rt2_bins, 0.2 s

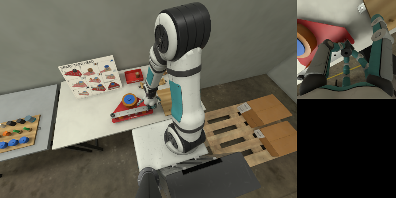R 368 59 991, 0 0 -100, -100 3 0, 26, tips 0 -20 145, 89 -29 145, 12 16 146, -13 18 146, -89 -29 145. Base. Head -15 61. Camera 5 170 1776, 47 -13 -87, -26 -97 0

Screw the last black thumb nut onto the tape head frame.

0 128 128 125 128 128 128 238 128 128 128 128 128 128 130 127 127 128 128 128 128 128 128 128 128 128 128 128
